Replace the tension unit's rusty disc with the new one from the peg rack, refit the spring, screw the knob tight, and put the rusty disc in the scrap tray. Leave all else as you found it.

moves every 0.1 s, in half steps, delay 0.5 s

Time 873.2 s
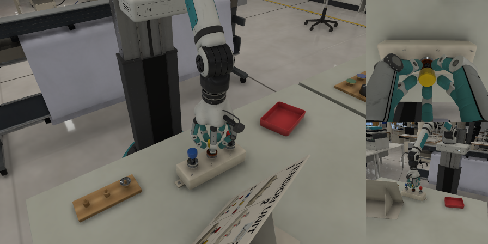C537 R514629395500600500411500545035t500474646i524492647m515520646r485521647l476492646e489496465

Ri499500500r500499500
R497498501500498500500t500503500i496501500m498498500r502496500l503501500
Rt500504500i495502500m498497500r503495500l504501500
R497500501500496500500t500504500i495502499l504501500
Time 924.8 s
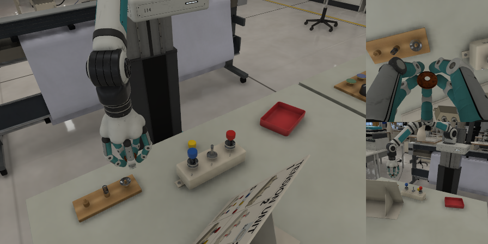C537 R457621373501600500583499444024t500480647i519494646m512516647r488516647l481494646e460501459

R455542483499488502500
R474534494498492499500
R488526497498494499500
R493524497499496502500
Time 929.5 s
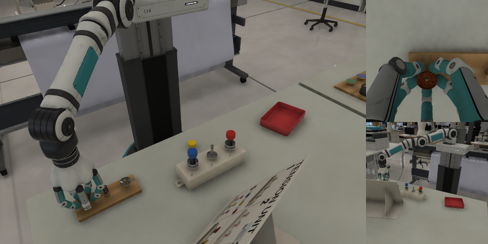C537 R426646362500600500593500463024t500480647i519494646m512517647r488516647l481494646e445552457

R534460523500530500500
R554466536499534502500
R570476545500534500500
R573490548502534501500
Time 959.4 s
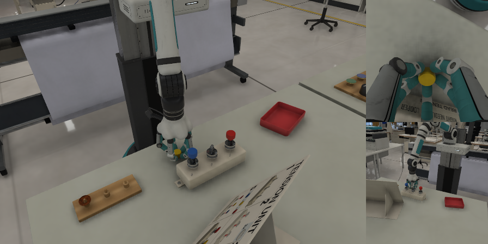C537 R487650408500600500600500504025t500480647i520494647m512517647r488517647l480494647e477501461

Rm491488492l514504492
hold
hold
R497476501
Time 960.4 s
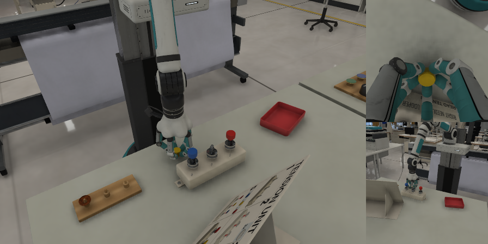C537 R487647408500600499600500504022t500481646i518494646m511515646r489515646l481494646e477499461

R561434474502412501500
R580452464500412500500
R586474460500414500500
R577494465500422500500
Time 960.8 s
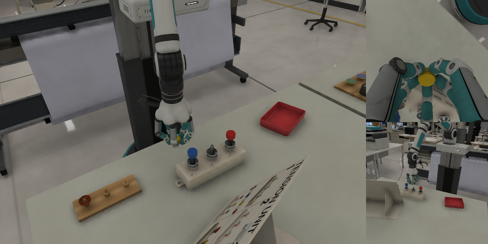C537 R487634407501600499594500533022t500481646i518494646m511515646r489515646l481494646e476490466

R560504471501436498500
R536512482501462498500
R516516494
R503512499
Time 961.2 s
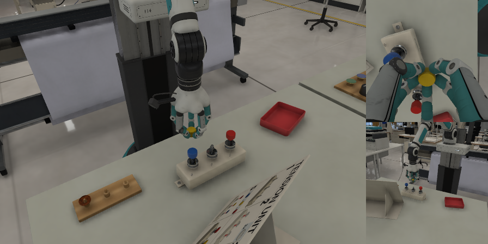C537 R502623401500600500553500585022t500481646i518494646m511515646r489515646l481494646e481486469

R498504499
R497502501498500499500
R497502501
hold
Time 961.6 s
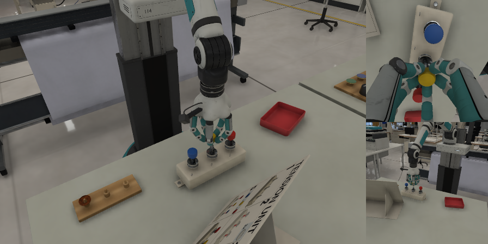C537 R513624395500600501517499599022t500481646i518494646m511515646r489515646l481494646e487493467

Rt500511494i488505493m492487492r507490493l514503492
hold
hold
R499498502
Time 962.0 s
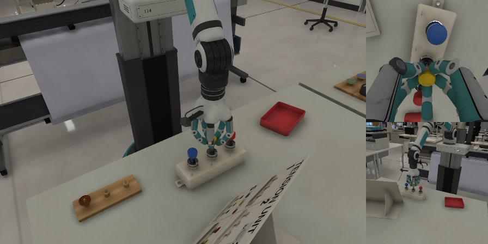C537 R513626395500600500517500599022t500481646i518494646m511515646r489515646l481494646e488495466

R501500503
R501502503
R499504502
hold
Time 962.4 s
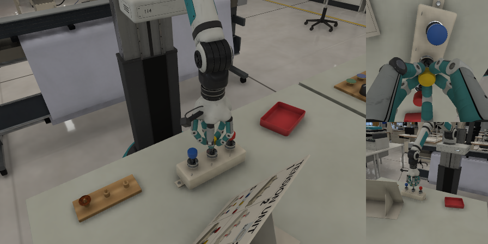C537 R513626395500600500517500599022t500481646i518494646m511515646r489515645l482494646e488495466

R498502499
R498502499
R497502501
R499500502
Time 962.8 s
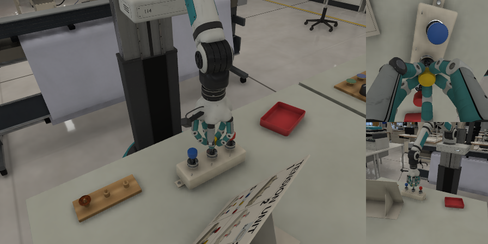C537 R514627395500600500517500599022t500481646i518494646m511515646r489515645l482494646e488495466

hold
hold
R499500502500516500500
R499500502500536500500
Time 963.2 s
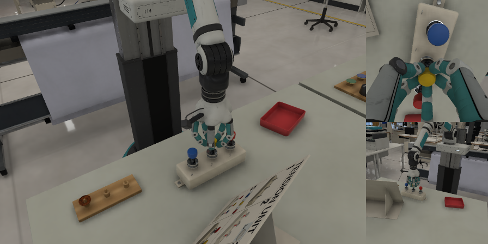C537 R514628395500600500517500599022t500481646i518494646m511515646r489516645l482494646e488496466

R499500502500566500500
R497500501500592500500
R499500502500602500500r506490495l514502493
R499500502501604498500
R499500502499604497500
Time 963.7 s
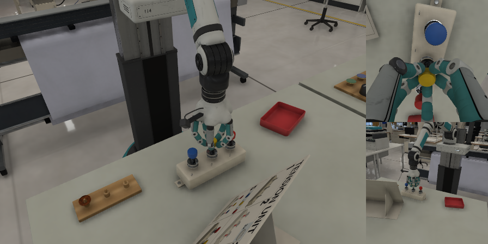C537 R514628395500600500525500597022t500481646i518494646m512515646r489516645l482494646e488496466

R497500501500606500500
R499500502500606500500
R499500502500604500500
R499500502500604500500
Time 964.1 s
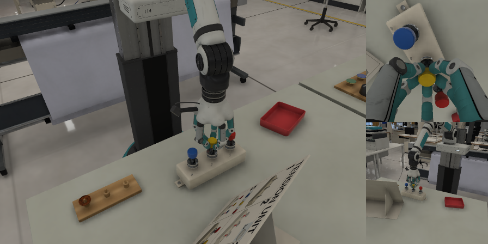C537 R514628395500600500580500560022t500481646i518494646m512515646r489516645l482494646e489496466

R499500502500606500500
R499500502500606500500
R499500502500604500500
R499500502500604500500
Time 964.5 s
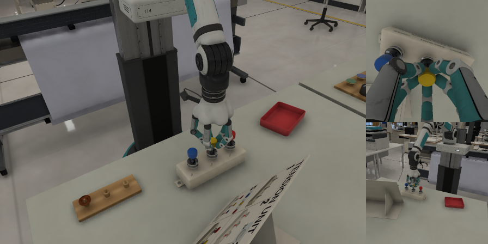C537 R514628395500600499599500484022t500481646i518494646m512515646r489515646l482494646e489496466

R499500502500604500500
R497500501498604499500
R497500501498606499500
R499500502500606500500
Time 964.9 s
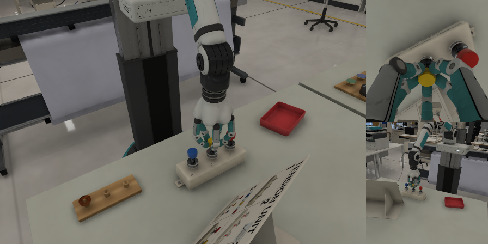C537 R514628395499600500558500418022t500481646i518494646m512515646r489515646l481494646e489496466

R499500502500604500500
R499500502500604500500i489504494r507489494
R499500502500606500500
R499500502498606499500
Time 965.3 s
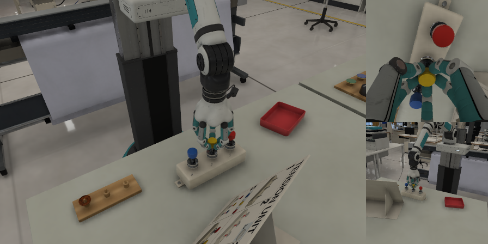C537 R514628395499600500483499401022t500481646i518494646m511515646r489516646l481494646e489496466

R499502502498604499500
R499500502500604500500
R499500502500604500500
R499502502500606500500
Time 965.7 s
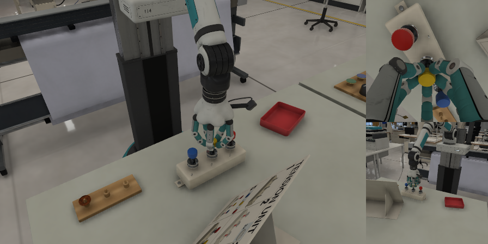C537 R514628395499600501418500443022t500481646i518494646m511515646r489516646l481494646e489496466

R499502502500606500500
R499502502498604499500
R499502502498572499500
R499500502500530500500
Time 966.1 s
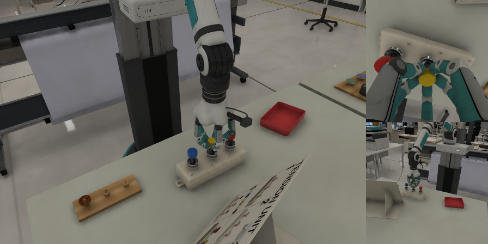C537 R514628395499600501402499519022t500481646i518494646m511515646r489516646l481494646e489497466

hold
hold
R499498502500500500500
hold
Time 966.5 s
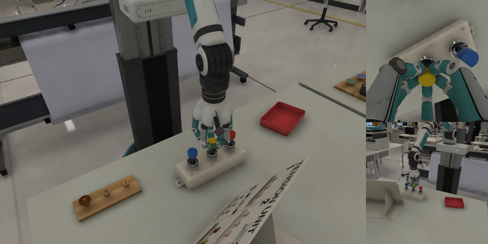C537 R514628395500600500442500582022t500481646i518494646m512515646r489516646l482494646e489496466

hold
hold
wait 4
Rt500510495i491504496m492489493r505491495l512502494
R499500502501498498500t500504498i496502498m497495497r502496498l505501498
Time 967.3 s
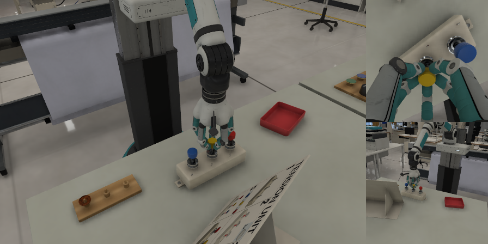C537 R514628395500600501448499585022t500481646i518494646m512515646r489515646l482494646e489496466

R499502502501494498500t500499500i500500499m501500500r500501500l499500500
R497502501500486500500i500499500
R499500502500452500500t500499500i500499500m500501500r500501500
R499500502500416500500t500499500i501499500r499500500l499500500
R497500501500398500500t500498500i502499500m501501500r499502500l498499500
R497500501500394500500t500497500i503499500m502502500r498503500l497499500
R497498501498396499500
R498498504501396498500l498499500
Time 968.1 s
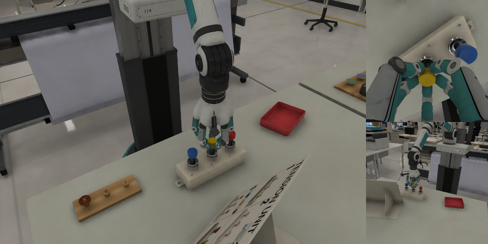C537 R514628395500600501443499582025t500480646i520494646m513517647r488517646l480494646e489497466

R497498501500394500500t500499500m501501500r499501500
R498498499500396500500t500499500i501499500
R497498501500396500500l499500500
R499498502500396500500t500499500m500501500
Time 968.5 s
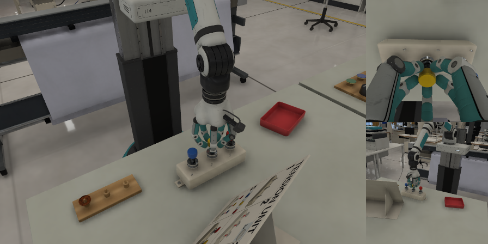C537 R514628395499600501403499526029t500477646i522493646m513518647r487518646l479493646e489497466

R499498502500396500500
R497498501500394500500
R497498501500394500500
R497498501500396500500
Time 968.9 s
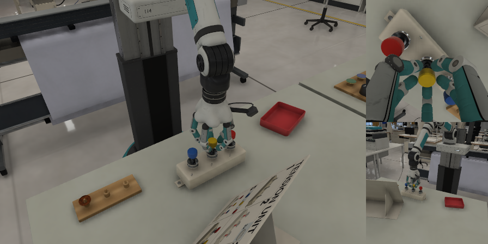C537 R514628395499600500414499450033t500476646i523493646m515520647r486520646l477492646e489497466

R499498502500396500500
R499498502500396500500
R497498501500396500500
R497498501500396500500
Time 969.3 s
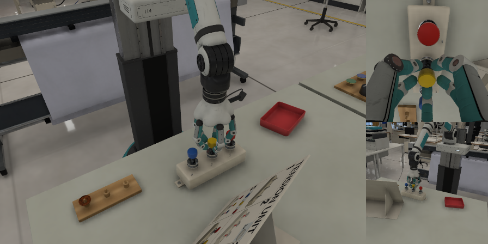C537 R514629395499600500475499403034t500475646i524492646m515521647r486520646l476492646e489496466

R497498501500394500500
R498498504500394500500
R498498504500396500500
R497498501500396500500
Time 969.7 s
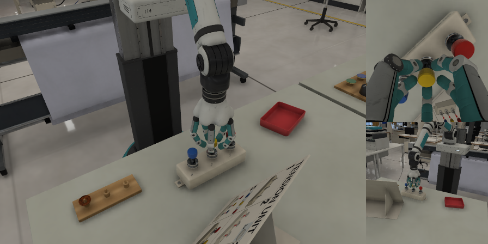C537 R514629395500600499552499414034t500475646i524492646m515521647r486520646l476492646e489496466

R497498501500396500500
R497498501500396500500
R499498502500396500500
R497498501500394500500
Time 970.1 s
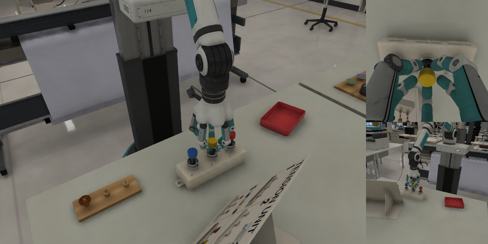C537 R514629395500600499597500477034t500475646i524492646m515521647r486520646l476492646e489496466

R497498501500394500500
R497498501500396500500
R499498502498396499500
R499498502498422499500
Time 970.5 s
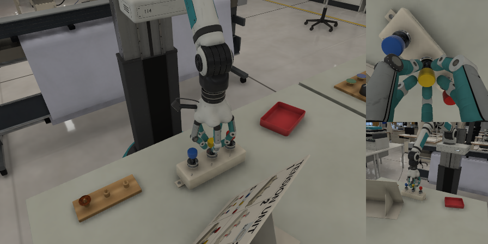C537 R514628395501600500585500553034t500475646i524492646m515521647r486520646l476492646e488496466

R499498502500466500500
hold
R497498501500500500500
Rm500499500
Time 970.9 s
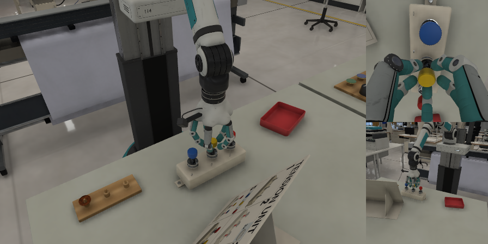C537 R514628395500600501522499598034t500475646i524492646m515521647r486520646l476492646e488496466

Rt500503500i497501500m498496500r502497500l503501500
R497498501500502500500t500504500i496502500m497495500r502496500l504501500
R498498499500504500500t500504500m497495499r503496500l504501500
R500498500500506500500t500504500i496502500m497496499r503496500l504501500
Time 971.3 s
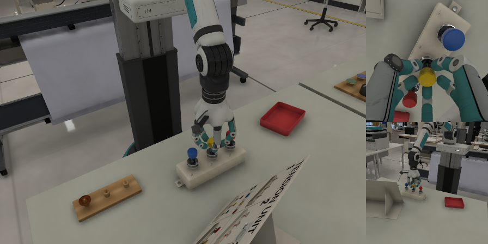C537 R514629395500600500486500599034t500475646i524492646m515521647r486520646l476492646e489496466

R499498502500532500500t500504500i496501500m499499500r503497500l504501500
R499498502498572499500t500501500i497501499m498497499r502497499l502501499
R497500501498598499500t500505497i492503495m493492495r504493495l507502496
R497500501500604500500t500509495i487505492m490488492r508488492l512504493
R497500501500604500500t500510494i486505491m490487491r508487491l513504492
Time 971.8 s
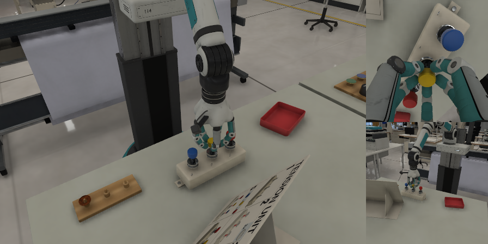C537 R514628395500600501489499599026t500479646i521493646m512517647r488517647l480493646e489496466

R499498502500606500500t500509495i487505493m490488492r508488492
R499498502500606500500i487504493
R497498501500604500500
R497496501500604500500l512504494
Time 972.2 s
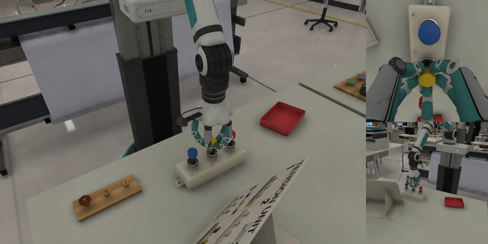C537 R514629395500600500543500590023t500480646i519494646m512515647r489516646l481494646e489496466

R499498502500604500500
R499498502500606500500
R497498501498606499500
R497498501498604499500
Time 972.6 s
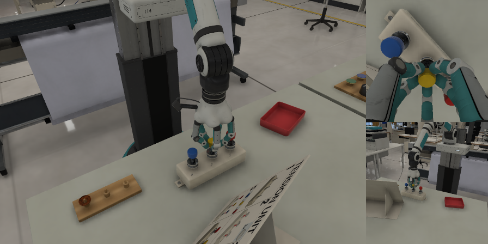C537 R514629395500600500595500533022t500481646i519494646m511515646r489515646l482494645e489496466

R499498502500604500500
R499498502501604498500
R497498501501604498500
R497498501500606500500
